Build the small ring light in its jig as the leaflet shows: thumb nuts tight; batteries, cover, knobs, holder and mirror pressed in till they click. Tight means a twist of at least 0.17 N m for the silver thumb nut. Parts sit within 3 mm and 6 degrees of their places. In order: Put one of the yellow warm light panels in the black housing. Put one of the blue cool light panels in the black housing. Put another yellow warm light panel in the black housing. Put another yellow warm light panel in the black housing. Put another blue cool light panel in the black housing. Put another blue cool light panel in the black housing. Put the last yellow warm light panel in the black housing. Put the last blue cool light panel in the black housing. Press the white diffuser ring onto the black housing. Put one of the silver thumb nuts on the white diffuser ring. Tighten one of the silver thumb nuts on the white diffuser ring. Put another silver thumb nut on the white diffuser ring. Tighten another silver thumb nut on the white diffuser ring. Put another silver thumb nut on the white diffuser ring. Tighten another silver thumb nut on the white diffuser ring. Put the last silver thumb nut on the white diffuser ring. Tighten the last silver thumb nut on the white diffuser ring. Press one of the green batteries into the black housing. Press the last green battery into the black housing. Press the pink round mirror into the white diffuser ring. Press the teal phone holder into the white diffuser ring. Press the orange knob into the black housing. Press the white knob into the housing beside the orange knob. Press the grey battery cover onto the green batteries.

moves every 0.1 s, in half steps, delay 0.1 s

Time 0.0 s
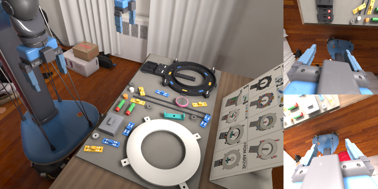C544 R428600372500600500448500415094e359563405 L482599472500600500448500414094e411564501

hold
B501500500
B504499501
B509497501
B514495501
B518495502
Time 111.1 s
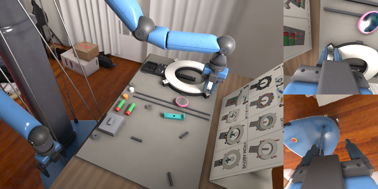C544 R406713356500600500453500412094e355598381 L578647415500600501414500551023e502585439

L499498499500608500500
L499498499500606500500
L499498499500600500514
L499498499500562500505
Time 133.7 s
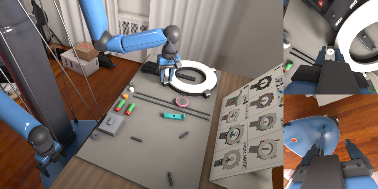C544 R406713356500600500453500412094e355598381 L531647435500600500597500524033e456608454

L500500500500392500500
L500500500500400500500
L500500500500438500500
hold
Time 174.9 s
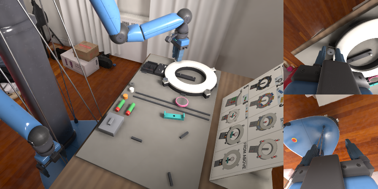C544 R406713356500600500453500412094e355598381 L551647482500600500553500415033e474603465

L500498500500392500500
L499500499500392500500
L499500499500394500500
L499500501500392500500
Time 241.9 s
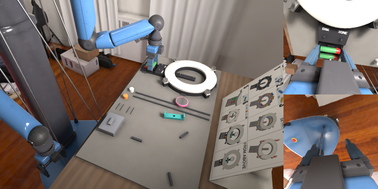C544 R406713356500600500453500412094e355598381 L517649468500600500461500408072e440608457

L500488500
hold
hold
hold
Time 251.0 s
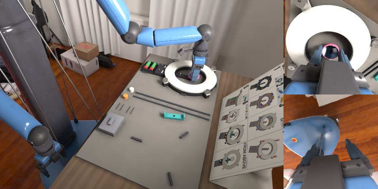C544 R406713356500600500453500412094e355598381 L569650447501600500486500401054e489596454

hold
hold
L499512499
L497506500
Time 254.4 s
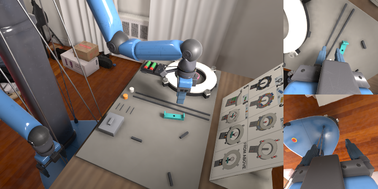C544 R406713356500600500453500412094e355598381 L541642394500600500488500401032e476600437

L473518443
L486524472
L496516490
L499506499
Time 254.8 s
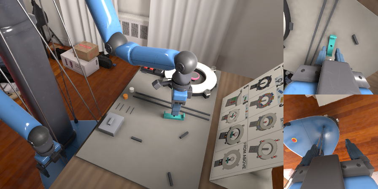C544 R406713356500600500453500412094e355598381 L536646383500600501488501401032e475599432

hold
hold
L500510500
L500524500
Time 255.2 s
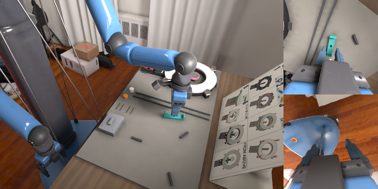C544 R406713356500600500453500412094e355598381 L536646383500600501488501401032e474599432

L501530501
L501528501
L500524500
L500520500
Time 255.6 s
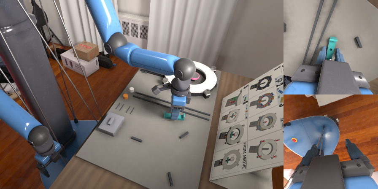C544 R406713356500600500453500412094e355598381 L536652383499600501488501401032e474600433

L500512500
hold
hold
L500498500499500499468
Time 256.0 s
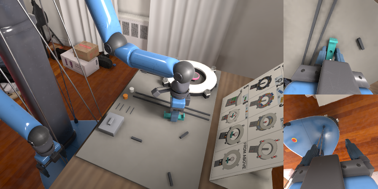C544 R406713356500600500453500412094e355598381 L536655383500600501488501401032e474600433

hold
L500500500
hold
hold
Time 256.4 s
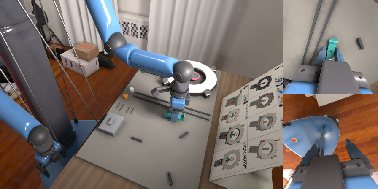C544 R406713356500600500453500412094e355598381 L536655383500600500488500401032e474600433

hold
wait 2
L500492500
L500480500500498500500
L503464503500492500500
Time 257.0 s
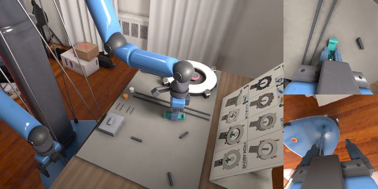C544 R406713356500600500453500412094e355598381 L536654383500600500488500401021e474600433

L504452510500484500500
L508456534501474501500
L513468557501466501500
L517484570499464501500
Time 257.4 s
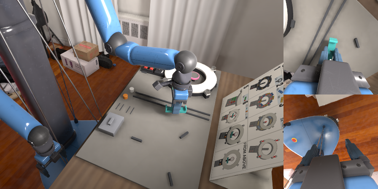C544 R406713356500600500453500412094e355598381 L537645386500600500500500400021e474600434

L517496575500464500500
L516502577500462500500
L516502577500462500500
L516500577501464501500
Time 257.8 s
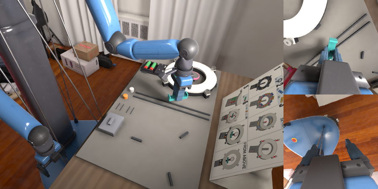C544 R406713356500600500453500412094e355598381 L541643402500600499529499404021e473602441

L517498575503464500500
L519500577501462499500
L520502575500462500500
L520500575500464500500
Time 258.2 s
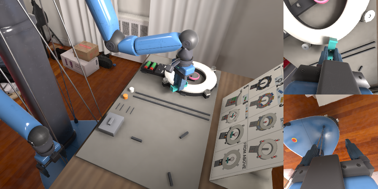C544 R406713356500600500453500412094e355598381 L544643420500600500555500416021e472603447

L520498575501464499500
L520498575503462500500
L520500575501462501500
L519502574500464500500
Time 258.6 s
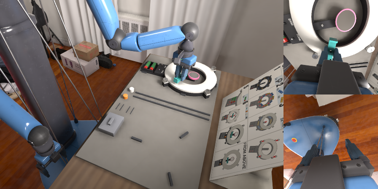C544 R406713356500600500453500412094e355598381 L549643436500600500576500435021e473604452

L517506570501464499500
L512514553501470499500
L507520535500480500500
L501514518500490500500
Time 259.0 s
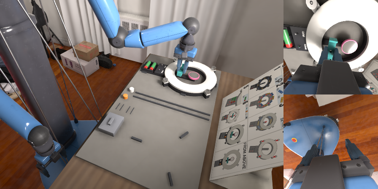C544 R406713356500600500453500412094e355598381 L553645451500600500590500457021e475603456

L501504504
hold
hold
L499502499
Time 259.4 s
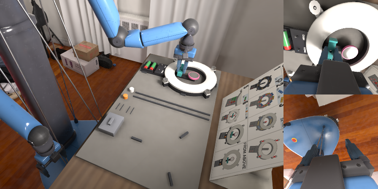C544 R406713356500600500453500412094e355598381 L553647453500600500592500462021e474603456

L497506497
L499510499
L500512500
L501512501
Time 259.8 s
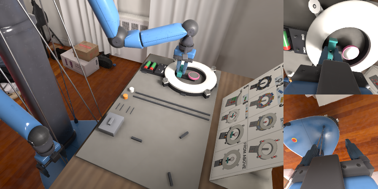C544 R406713356500600500453500412094e355598381 L553649453500600500592500461021e474603456

L501512501
L500508500
hold
hold
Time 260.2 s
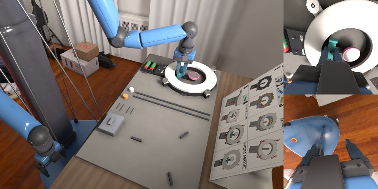C544 R406713356500600500453500412094e355598381 L553650453500600500592500461021e474603456

L500512500
L500518500
L500518500
L500518500
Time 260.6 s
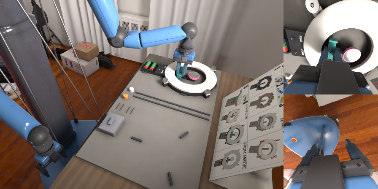C544 R406713356500600500453500412094e355598381 L553651453500600500592500461021e474603456

L500514500500502500500
hold
L500508500
L500502500
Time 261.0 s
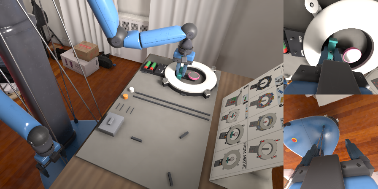C544 R406713356500600500453500412094e355598381 L553652453500600500592500461021e474603456

L500498500
L500496500
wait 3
L500498500500500500514
L500500500500500500507
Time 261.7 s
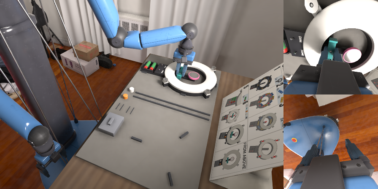C544 R406713356500600500453500412094e355598381 L553652453500600500592500461021e473604456

hold
hold
hold
hold
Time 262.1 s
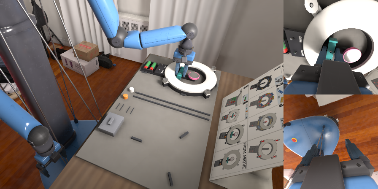C544 R406713356500600500453500412094e355598381 L553652453500600500592500461028e474603456

hold
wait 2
L499486499
L499470499
L493460493500502500500
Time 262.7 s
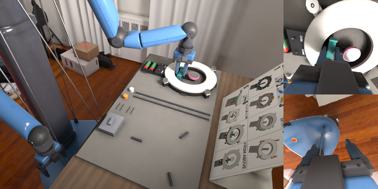C544 R406713356500600500453500412094e355598381 L553650453500600500592500461028e473603456

L482460487500506500504
L454472472500510500500
L427486459500514500500
L416494448500516500500
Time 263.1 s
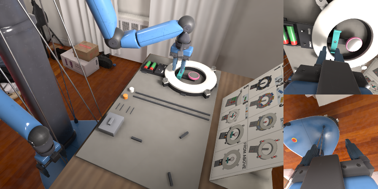C544 R406713356500600500453500412094e355598381 L545643448500600500590500456032e470605455

L415496444499518499500
L413498448499518499500
L412498452499518499500
L409502449499518499500
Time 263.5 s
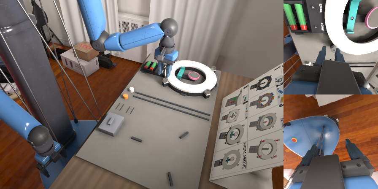C544 R406713356500600500453500412094e355598381 L526641437502600500583498444032e454608455

L409504446500518500500
L412502446499518501500
L414500446500518503500
L414502446500518503500
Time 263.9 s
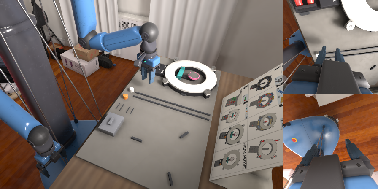C544 R406713356500600500453500412094e355598381 L507642425503600499574498433032e439608460

L413504448500518503500
L416508451500518503500
L426514458501516504500
L450524471499512504500
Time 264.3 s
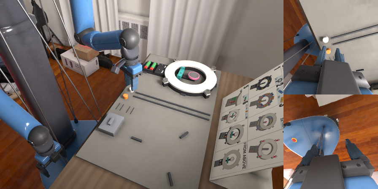C544 R406713356500600500453500412094e355598381 L488643414501600500564499423032e433607467

L476530484497508503500
L492520494
L496506499
L499500499500500500500
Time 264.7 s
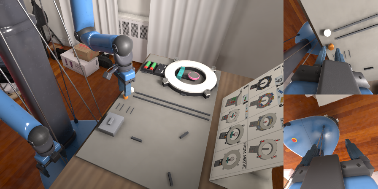C544 R406713356500600500453500412094e355598381 L483647411500600500560500420032e433607470

hold
L501502499
L501512499
L501524496
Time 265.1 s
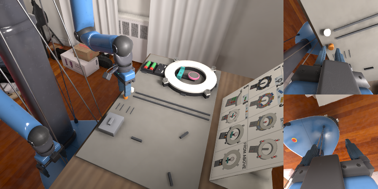C544 R406713356500600500453500412094e355598381 L483648411500600500560500420032e433607470

L501530499
L500526500
L499516501
hold
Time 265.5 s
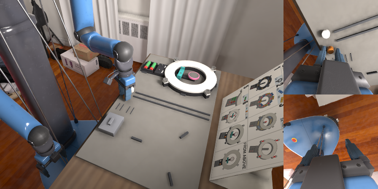C544 R406713356500600500453500412094e355598381 L483653411500600500560500420032e432607471

hold
L500500500500500500468
hold
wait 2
L501498499
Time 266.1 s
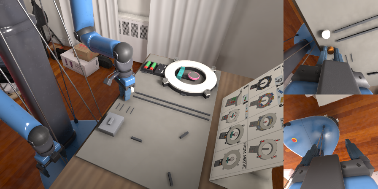C544 R406713356500600500453500412094e355598381 L483654411500600500560500420025e432607471

hold
hold
hold
L500492500
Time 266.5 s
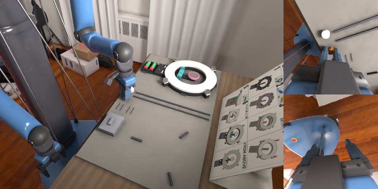C544 R406713356500600500453500412094e355598381 L483654410500600500560500420020e432607471

L500482500
L501468501500502500500
L506456506500506500500
L519456523500512500500
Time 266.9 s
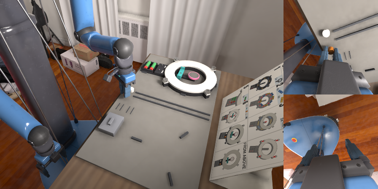C544 R406713356500600500453500412094e355598381 L484649411500600500559500420020e433607470

L538464542500516500500
L553480557500518500500
L561494569501520499500
L565502573503520497500
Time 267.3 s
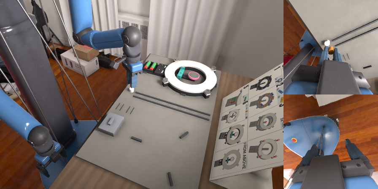C544 R406713356500600500453500412094e355598381 L493642421499600499549499413020e432607467

L565502573503522497500
L564500572501522499500
L564500574501522496500
L567500577501522496500
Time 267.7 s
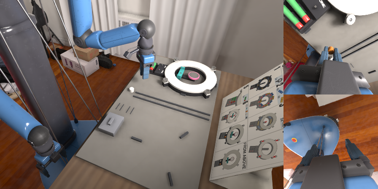C544 R406713356500600500453500412094e355598381 L507642437500600499534499406020e433608461

L567500577503522497500
L565500573504520499500
L558502566503518500500
L540508547503514503500
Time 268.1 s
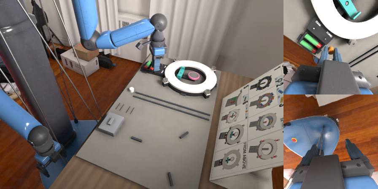C544 R406713356500600500453500412094e355598381 L521642453502600499519499402020e442608458

L524512527501510504500
L511508511
hold
L500500500
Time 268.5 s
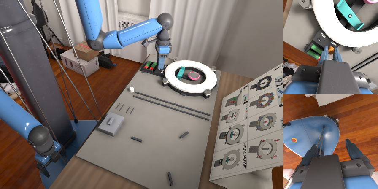C544 R406713356500600500453500412094e355598381 L525644458499600500513500401020e449608458

hold
L500502500
L497508500500500497500
L494514500501500496500
L496512499
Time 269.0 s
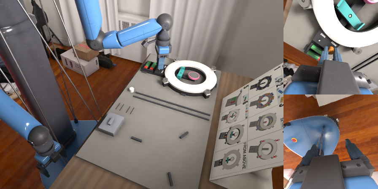C544 R406713356500600500453500412094e355598381 L525645458500600500513500401020e448608458

L499510499
L500510500
L500510500
hold
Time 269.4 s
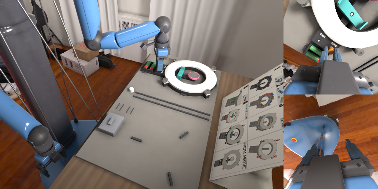C544 R406713356500600500453500412094e355598381 L525648458501600501513500401020e446608458

hold
hold
L500506500
L501514501
L501514501
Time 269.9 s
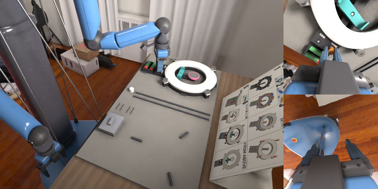C544 R406713356500600500453500412094e355598381 L525649458501600501513500401020e446608458

L501514501
hold
hold
L500508500
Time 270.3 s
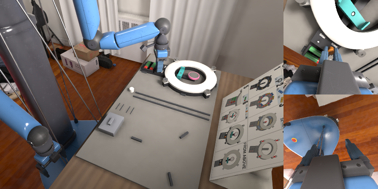C544 R406713356500600500453500412094e355598381 L525649458502600501513500401020e446608458

L500502500
L500498500
L500496500
hold
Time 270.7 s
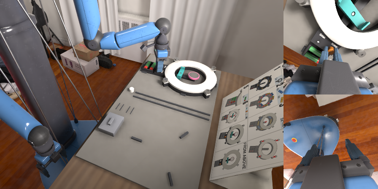C544 R406713356500600500453500412094e355598381 L525649458501600500513500401020e446609458

L500494500
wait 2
L500498500
L500502500500500500515
L500500500500500500509
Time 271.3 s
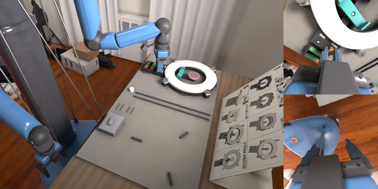C544 R406713356500600500453500412094e355598381 L525649458501600501513500401020e446608458

hold
hold
hold
hold
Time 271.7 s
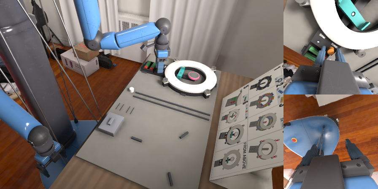C544 R406713356500600500453500412094e355598381 L525649458501600501513500401033e446608458

hold
hold
L499486499
L497472497
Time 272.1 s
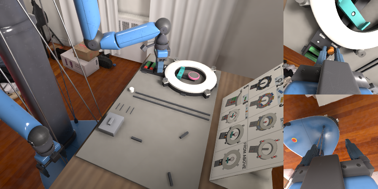C544 R406713356500600500453500412094e355598381 L525649458501600501513500401029e446608458

L492462491499502496500
L480462480500506494500
L460474458500510497500
L439490440499512499500
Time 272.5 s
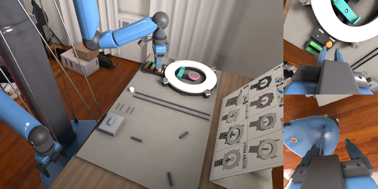C544 R406713356500600500453500412094e355598381 L523642456504600500511500401029e444609458

L427496428499514499500
L423498424499516501500
L423500421497516503500
L426502421499514504500
